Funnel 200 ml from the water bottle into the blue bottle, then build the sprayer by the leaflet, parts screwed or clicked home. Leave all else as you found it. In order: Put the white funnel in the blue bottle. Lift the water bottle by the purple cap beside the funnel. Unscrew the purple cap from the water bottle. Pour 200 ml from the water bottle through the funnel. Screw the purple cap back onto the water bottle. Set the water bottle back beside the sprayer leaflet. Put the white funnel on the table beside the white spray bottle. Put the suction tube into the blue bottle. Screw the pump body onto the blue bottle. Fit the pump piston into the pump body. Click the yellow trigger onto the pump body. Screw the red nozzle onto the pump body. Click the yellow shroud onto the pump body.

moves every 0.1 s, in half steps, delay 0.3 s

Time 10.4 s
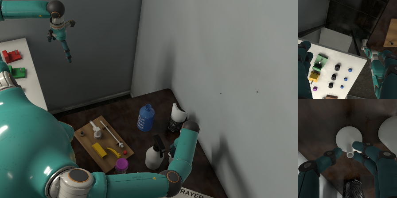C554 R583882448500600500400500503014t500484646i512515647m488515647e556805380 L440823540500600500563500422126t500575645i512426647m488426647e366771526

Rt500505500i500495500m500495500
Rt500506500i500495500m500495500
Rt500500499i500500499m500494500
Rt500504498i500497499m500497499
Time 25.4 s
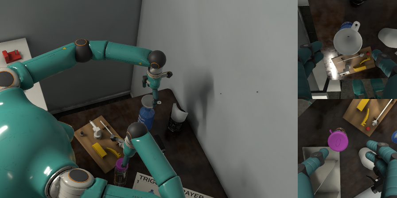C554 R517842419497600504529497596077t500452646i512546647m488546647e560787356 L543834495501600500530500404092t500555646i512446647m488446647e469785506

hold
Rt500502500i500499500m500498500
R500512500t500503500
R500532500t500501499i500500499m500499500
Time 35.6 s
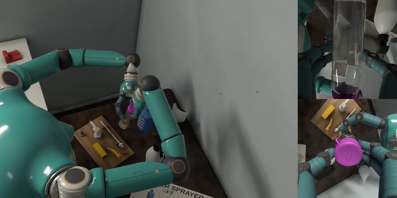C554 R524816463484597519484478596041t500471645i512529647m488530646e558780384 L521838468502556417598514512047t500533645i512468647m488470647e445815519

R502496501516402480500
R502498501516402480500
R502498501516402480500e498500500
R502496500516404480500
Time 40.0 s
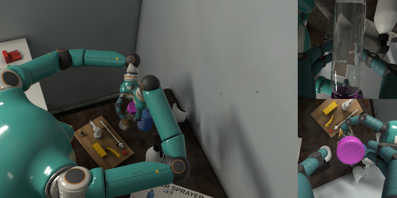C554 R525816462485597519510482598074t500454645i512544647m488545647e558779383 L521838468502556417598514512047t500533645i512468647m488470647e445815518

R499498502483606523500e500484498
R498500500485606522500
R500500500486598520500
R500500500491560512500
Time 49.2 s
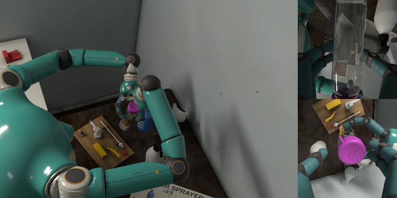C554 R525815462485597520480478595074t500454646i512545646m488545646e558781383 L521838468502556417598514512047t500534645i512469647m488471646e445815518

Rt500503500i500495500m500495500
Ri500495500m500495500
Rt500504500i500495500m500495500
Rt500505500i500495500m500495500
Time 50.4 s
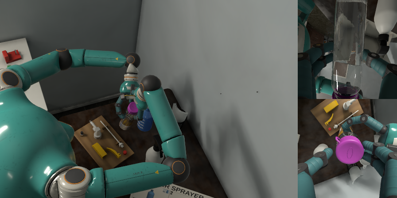C554 R525816462485597520482477596052t500465646i512535646m488533647e558781383 L521838468502556417598514512047t500534645i512469647m488471646e445815518

Rt500505500
Rt500505500
Rt500504499i500497500m500496500
Rt500516495i500486498m500485497
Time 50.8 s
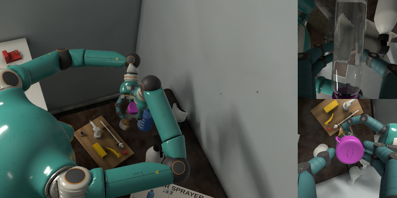C554 R525816462485597520482477596047t500471646i512536646m488534647e558781383 L521838467502556417598514512047t500534645i512469647m488471646e445815518

Rt500526489i500477495m500476494
R500500500500496498500t500530486i500474493m500473492
R500500500506460490500t500531486i500474493m500473492
R498498500513420485500
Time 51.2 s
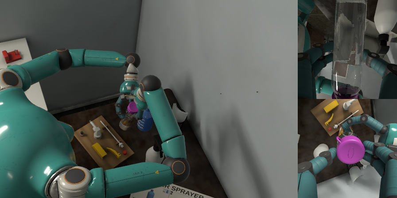C554 R525816462485597520482477596042t500474645i512534646m488532647e558781383 L521838468502556417598514512047t500534645i512469647m488471646e445815518

R498500500514400480500
R500500500515394478500i500473493m500476493 Lt500470490i500529490m500528490
R500500498515392478500
R503502495515394476500 Lt500473490i500529490m500525490
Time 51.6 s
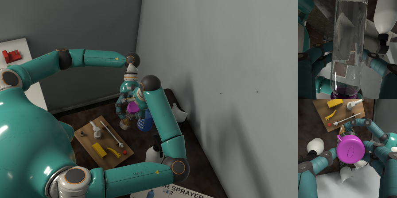C554 R525815463485597520446475580040t500475645i512534646m488530646e558782384 L521838467504556417598513513046t500532644i512468647m488469647e445815519

R503504495515396476500e500500502 Lt500474490i500525492m500522491
R503506497514396474500 Lt500477492i500521493m500519492
R503506497513396474500 Lt500483495i500516495m500517494
R501504498513396474500i500472491m500479495 Lt500485496m500515495
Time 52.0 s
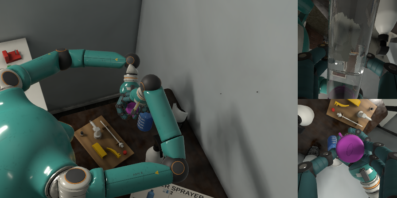C554 R525815463484596521403481512039t500475645i512534647m488529645e558784384 L521839467503556417598513513016t500518641i512484643m488485643e445815518

R499504496513394476500 Lt500488496i500511497m500513496
R495504495512396479500 Lt500489496i500511497m500511496
R494506493505430486500 Lt500487495i500512497m500511496
R494508491497470497500 Lt500486494i500512496
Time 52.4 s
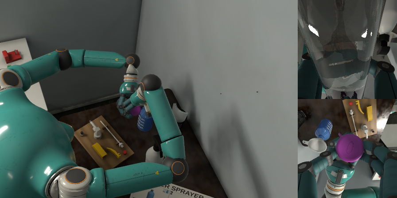C554 R526815464486597522420502439040t500475645i512534648m488528645e558785385 L520838467503556417598514512000t500506639i512495640m488498639e445816519

Lt500485493i500513495m500511495
Li500514495
Lt500484492
R493502489 Lm500511495
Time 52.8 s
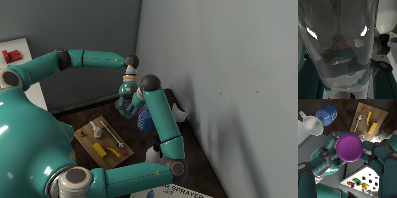C554 R526814464486596523449513415040t500474644i512534648m488528646e558786385 L520839466504556417598513514000t500506640i512496641m488499641e444816519

R495498489
R497496488
R497496488
R500502500500500500500 L500500500500500500500
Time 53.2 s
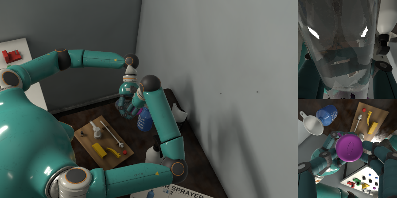C554 R526814464486596524448514415040t500474644i512534648m488528646e558785385 L521838466504555417598513514000t500506641i512497642m488500641e444816519

Lt500482490i500512495m500512494
hold
hold
hold
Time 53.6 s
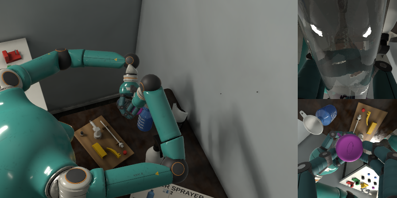C554 R526814464487596525448515416039t500475644i512534647m488528646e558786384 L521839466505556417598513515000t500506641i512499642m488500641e444816519

hold
R493508496494496501500
R489512490492492500500
R492512492492494500500
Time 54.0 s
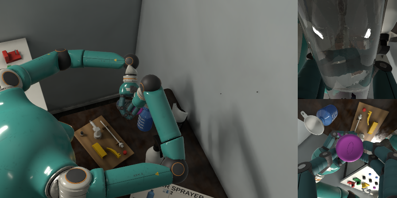C554 R526813464486596524448514415039t500475644i512534647m488528646e558785385 L521838466505555417598513514000t500506641i512498642m488501641e444816519

hold
R495508495
hold
Rt500523492i500478494m500485496
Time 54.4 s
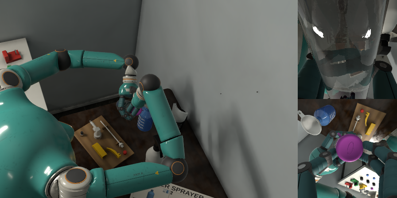C554 R525814463486597521450511414040t500475644i512534647m488528646e558785386 L520839465505555417598513514000t500506641i512498642m488500641e444817519

Rt500508498i500492499m500495499
Rt500499500i500501500m500501500
Rt500498500i500502500m500502500 Lt500481490i500513494m500511495
Rt500498500i500503500m500504500
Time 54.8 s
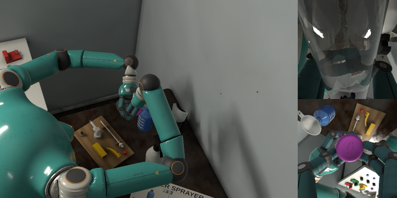C554 R525814463486597521450512414040t500474644i512535647m488528646e558785386 L520839465505555417598513514000t500506641i512498642m488500641e444817519

Rt500498500i500504500m500505500
Rt500486501i500511500m500513500
Rt500481501m500513500 Lt500480489m500513494
Rt500482500i500505499
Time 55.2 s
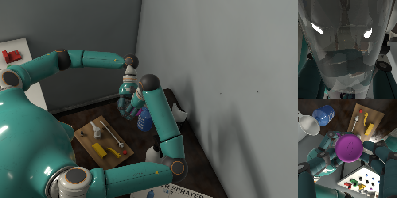C554 R525814463486597520451510413047t500470644i512537647m488531646e558785386 L521839466505555417598513514000t500506642i512499642m488500642e444816519

Rt500487499i500500499m500505500
R500500500499508502500t500498500 Li500513494
R500500500494544510500t500504501 Lt500480489
R500500500487582515500t500506501
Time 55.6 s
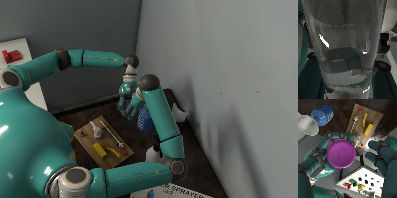C554 R525815462485597519451510413077t500450645i512546647m488543646e558786386 L521838466504555417598513514000t500505641i512499642m488501642e444816519

R502500500484600520500 Li500514494m500513493
R502500500484604520500t500502500
R500500498484604520500 Lt500480488i500514493
R500500498484604520500e501488496
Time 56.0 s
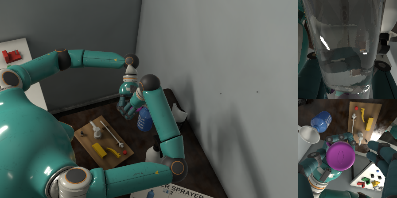C554 R525815462485597519420499440075t500452646i512545646m488545646e558785386 L521838466504555417598513514000t500505642i512499642m488501642e444816519

R500500498484604520500
R500500498484604520500
R500500500484604520500
R500498500484604520500
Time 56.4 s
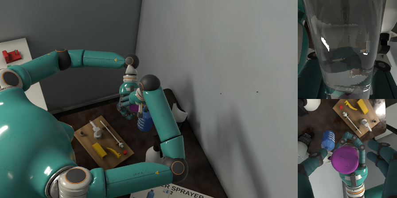C554 R525815462485597519403482516074t500453645i512545646m488545646e558784385 L521838466504555417598513514000t500505642i512499643m488501642e444816519

R498500499484604520500
R498500499484596520500e501488496
R500500500491560512500
hold
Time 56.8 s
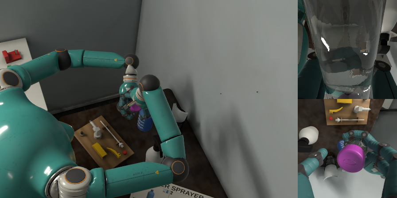C554 R525815462486597519447476582074t500454645i512545646m488545646e558783384 L521838466504555417598513514000t500505642i512499643m488501642e444816519

hold
R500500498500500500500
Rt500504500i500495500m500495500
Rm500499500
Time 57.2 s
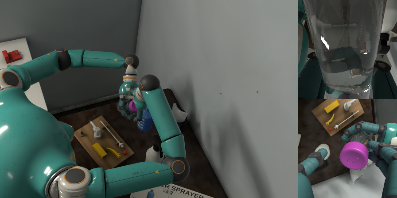C554 R525815462485597519482478596074t500454645i512545646m488545646e558781384 L521838466504555417598513514000t500505642i512499642m488501642e444816519

Rt500505500i500495500
Rt500505500i500495500
Rt500505500i500495500
Rt500505500i500495500
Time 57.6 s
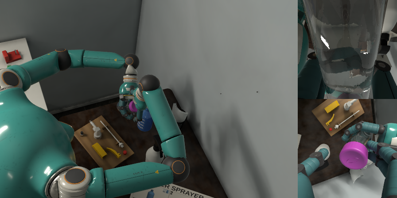C554 R525815462485597519482478596069t500457645i512541646m488544646e558781384 L521838466504555417598513514000t500505642i512499642m488501642e444816519

Rt500505500i500501500
Rt500505500i500501500
Rt500505500
Rt500505500
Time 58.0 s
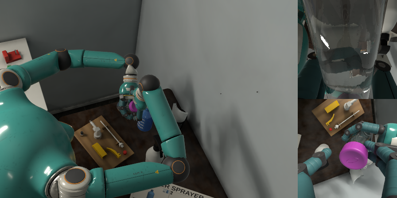C554 R525815462485597519482478596061t500463646i512537647m488545646e558781384 L521838466504555417598513514000t500505642i512499642m488501642e444816519

Rt500505500
Rt500505500
Rt500505500 Lt500479487
Rt500505500
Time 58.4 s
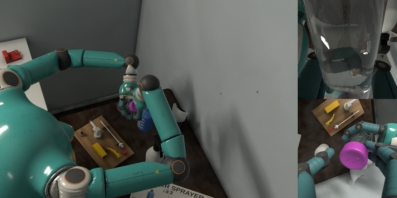C554 R525815462485597519482478596056t500469646i512539647m488545646e558781384 L521838466504555417598513514000t500505642i512499642m488501642e444816519

Rt500505500
Rt500505500
Rt500505500
Rt500505500
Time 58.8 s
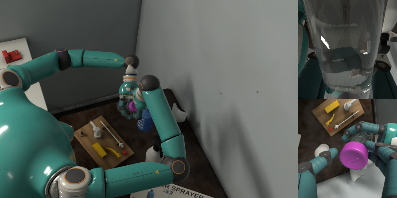C554 R525815462485597519482478596050t500475646i512539647m488545646e558781384 L521838466504555417598513514000t500505642i512499642m488501642e444816519

Rt500505500
Rt500503500
R500500500503476497500t500510496i500490499m500489500
R500500502509434488500t500521490i500480497m500479498
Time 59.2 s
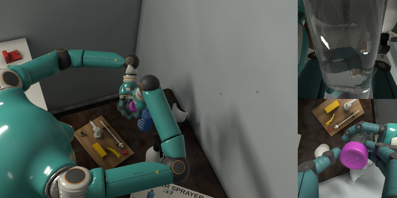C554 R525815462485597519482478596044t500480646i512539647m488545646e558781384 L521838466504555417598513514000t500505642i512499642m488501642e444816519

R500498502516406482500t500529484i500473494m500472496
R500498500518398479500t500526485i500479495m500472495
R500500498516396480500t500526486i500479494m500469494 Lm500512494
R498498500516394480500 Lm500513493
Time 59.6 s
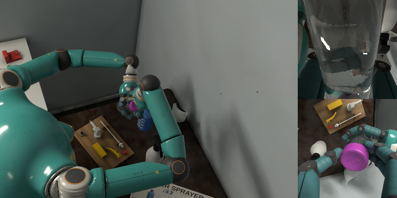C554 R525815462485597519451476584035t500486644i512532646m488543647e558783384 L521838466505555417598513514000t500505641i512499642m488501642e444816519

R499496502518394479500t500523488i500487496m500467492
R499496502518394479500t500518492i500491498m500471493e500500502 L500502500
R502500500516394480500t500510498i500490498
R500498500516396480500t500510498i500488497m500491498
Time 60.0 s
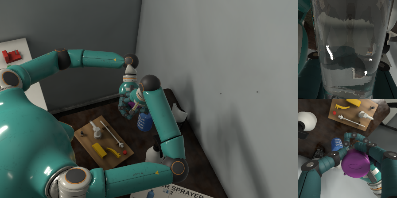C554 R525815462485597519404481521001t500503636i512514641m488527645e558785385 L521838466505555417598512515000t500504641i512499642m488500643e444816519

R499498502518396479500t500511496i500488496m500491498
R499500502518396479500t500510494i500486495m500490497
R498500500513418485500i500485494m500488496
R500500500495526505500i500484494 L500500500500500500500m500514492
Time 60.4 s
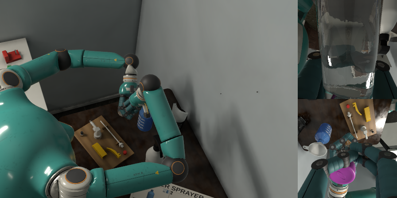C554 R525815462485597519417498445000t500511636i512512643m488514642e558785386 L521838466504555417598513514000t500504641i512499643m488500643e444817519

Ri500484494m500487495
Ri500484494m500487495
Ri500484493m500487495
Ri500484493 Lm500514493
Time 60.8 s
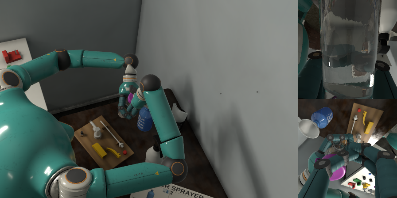C554 R525815462485597519429503429000t500511637i512511643m488513643e558786386 L520839466505554416598512514000t500504641i512499643m488500643e443817519

hold
R500494498
R500490498m500487495 Lm500514492
R501488498i500484493
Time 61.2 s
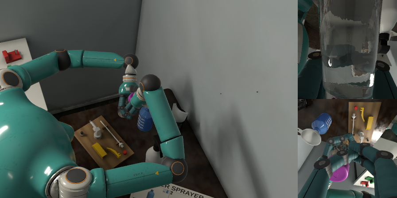C554 R525815462485597519428503430000t500511637i512510644m488512643e558786386 L520838466505554416598513514000t500504641i512499643m488500643e444817519

R501492498
hold
hold
R501496498 L500498500
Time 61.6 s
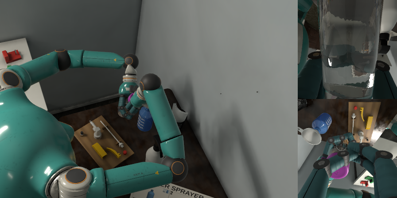C554 R525813462485597519428503430000t500511637i512509644m488511643e558785386 L520838466505554416598513514000t500504641i512499643m488500643e444817519

R504482491
R507468486
R507460484500504500500
R507458488499510502500e502468489
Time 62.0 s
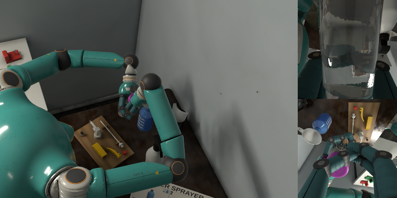C554 R526812461485597519428503430000t500511637i512508644m488511643e558784385 L520838466505554416598513514000t500504641i512499643m488500643e444817519

R508458498496530507500t500502498i500491496m500493497e500450492
R505462511493554512500t500488505i500498500m500497501e496450501
R502476518490572517500t500472508i500512503m500510503e496472507
R500490525491580523500t500478508i500505503m500503503e496488507
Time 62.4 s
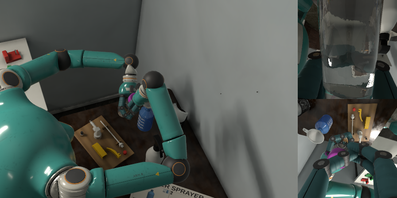C554 R527803459485597520424501435000t500510637i512508644m488511643e558776383 L520838466505554416598513514000t500504641i512499643m488500643e444817519

R500504525491584525500t500476505i500512502m500510502
R498506525494586526500t500492501i500503500m500502500 Lt500481488
R498508525494588526500t500489500i500510500m500509500
R497506523494582526500t500484500i500516500m500516500
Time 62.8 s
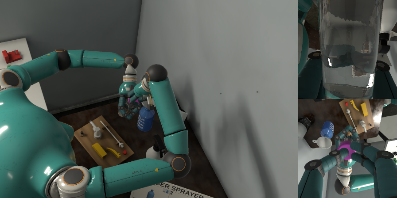C554 R528799463482596522402485485011t500487645i512515647m488515646e557772384 L520838466505554416598513514000t500504641i512499643m488500643e444816519

R497504515496550517500t500477500i500523500m500523500
R499502504499518506500t500479500i500521500m500522500
Li500513494
hold
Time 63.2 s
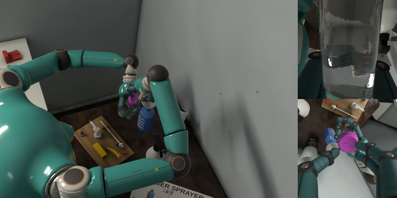C554 R527800468480594529416468544041t500470646i512528647m488528647e557774385 L520838466505554416598513514000t500504641i512499643m488500643e444817519

R500500500 Li500514493
R500504500t500501500i500500499m500499500
R497518503496498501500t500501500i500499500
R491532506492498502500t500502500i500498500m500497500
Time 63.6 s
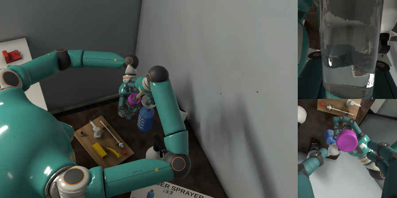C554 R527800469480593530418467547075t500454646i512545647m488546647e558774384 L520838466505554416598513514000t500504641i512499643m488500643e444817519

R492536508492498502500t500504500i500497500m500497500
R491532506494498499500t500502500i500498500e498506511
R493528506t500505500i500496500m500496500
R495522505t500500499i500499500m500499500
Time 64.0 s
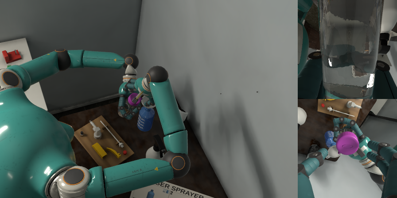C554 R526805469479594526418468547072t500455646i512544647m488544647e557776387 L520838466505554416598513514000t500504641i512500643m488501643e444817519

R497514503t500499500
Ri500501500m500501500
hold
Rt500504500i500496500m500496500
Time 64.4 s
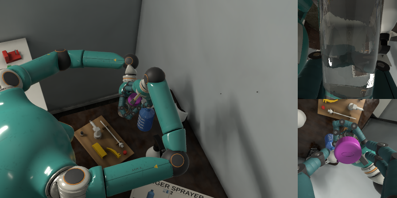C554 R525811471479595524417470547067t500458645i512541647m488541647e557778388 L520838466505554416598513514000t500504641i512500643m488501643e444817519

Rt500505500i500495500m500495500
Rt500505500i500495500m500495500
Rt500505500i500495500m500495500
Rt500505500i500495500m500495500
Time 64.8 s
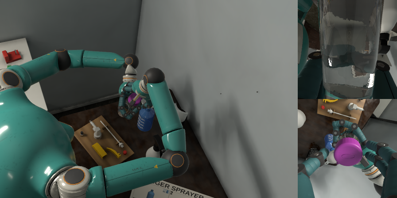C554 R525811471479595524417470547065t500458646i512540647m488540647e557778388 L520838466505554416598513514000t500504641i512500643m488501643e444817519

Rt500505500i500495500m500495500
Rt500505500i500495500m500495500
Rt500505500i500495500m500495500
Rt500505500i500495500m500495500
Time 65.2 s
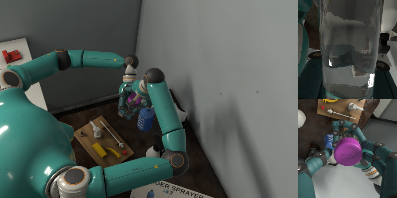C554 R525811471479595524417469547053t500464646i512534647m488534647e557778388 L520838466505554416598513514000t500504641i512500643m488501643e444817519

Rt500501500i500499500m500495500
Rt500506498i500495499m500495499
Rt500519494i500486496m500487496
Rt500530489i500477493m500478493
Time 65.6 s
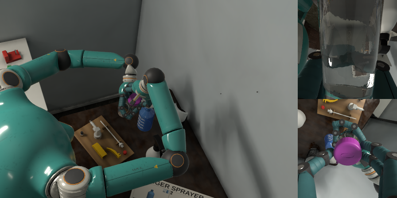C554 R525811471479595524417469547045t500468646i512531647m488530647e557778388 L520838466505554416598513514000t500504641i512500643m488501643e444817519

Rt500532487i500475492m500476492
Rt500532487i500474492m500475492
hold
hold
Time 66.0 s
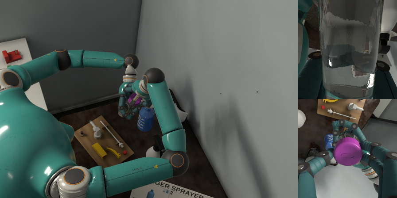C554 R525811471479595524417470547041t500471645i512529646m488528646e557778388 L520838466505554416598513514000t500504641i512500643m488501643e444817519

R500496500
R501492498
R503490497
R503488497
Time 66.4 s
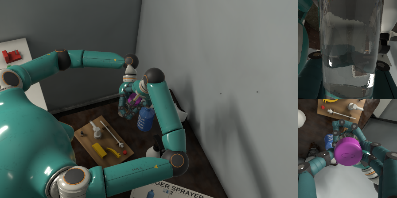C554 R525811471479595524417470547041t500471645i512529646m488528646e557778388 L520838466505554416598513514000t500504641i512500643m488501643e444817519

R501488498
R501492498
hold
hold
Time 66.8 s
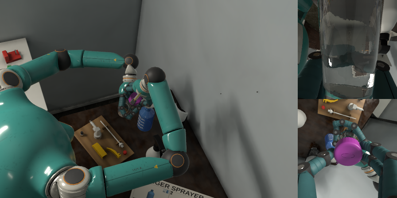C554 R525809470479595524417469547041t500471645i512529646m488528646e557776388 L520838466505554416598513514000t500504641i512500643m488501643e444817519

R505480495 L500500502497498505500
R510462489 L501502506493494512500
R508468490 L501508512485490524500
R503486495 L500512518477486534500i500515492
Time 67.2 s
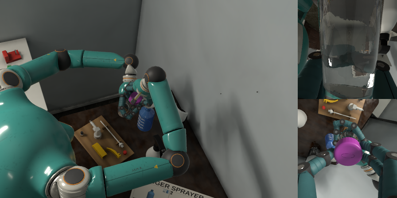C554 R525808470479595524417470547041t500471645i512529646m488528646e557776387 L520838466505554416598513514000t500504641i512500643m488501643e444817519

R500496500 L501514520474484537500
L501514520472482539500
L501514520473482541500
L500516518473482541500
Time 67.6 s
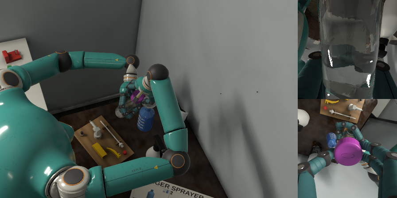C554 R527802468479595524417469547041t500471645i512529646m488528646e557773387 L521840469502542409592535519000t500504641i512500643m488501643e445819517

L502516516475484541500
L499518515477486540500
L500518508481492541500
L500518502487498540500
